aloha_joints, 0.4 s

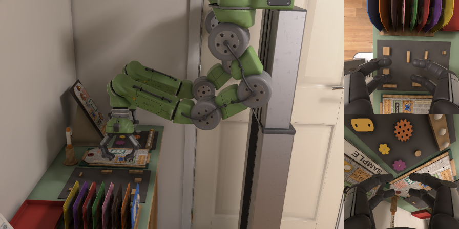R joints 2 -24 54 79 56 -121 -102, 474 -146 75, 19 25 -95, -81 58 -1, 29, tips 18 -22 130, 18 22 130, -18 22 130, -18 -22 130. L joints -14 -33 76 63 106 142 -47, 425 185 105, 0 31 -95, 100 0 0, 37, tips 18 27 130, 18 -26 131, -18 -26 131, -18 26 131. Torso joints 732. Base. Camera 214 1317 727, 3 -93 -37, -100 -4 2
[-0.252, -0.567, 1.328, 1.094, 1.857, 2.474, -0.815, 0.29, 0.018, 0.027, 0.130, 0.018, -0.026, 0.131, -0.018, -0.026, 0.131, -0.018, 0.026, 0.131, 0.035, -0.425, 0.945, 1.376, 0.985, -2.108, -1.776, 0.23, 0.018, -0.022, 0.130, 0.018, 0.022, 0.130, -0.018, 0.022, 0.130, -0.018, -0.022, 0.130, 0.732, 0.000, 0.000, 0.000]

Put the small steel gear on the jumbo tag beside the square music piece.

[-0.253, -0.566, 1.327, 1.093, 1.857, 2.473, -0.814, 0.29, 0.018, 0.026, 0.130, 0.018, -0.027, 0.131, -0.018, -0.027, 0.131, -0.018, 0.027, 0.131, 0.323, -0.473, 0.950, 1.389, 1.156, -2.290, -2.113, 0.23, 0.018, -0.023, 0.130, 0.018, 0.023, 0.130, -0.018, 0.022, 0.130, -0.018, -0.021, 0.130, 0.732, 0.000, 0.000, 0.000]
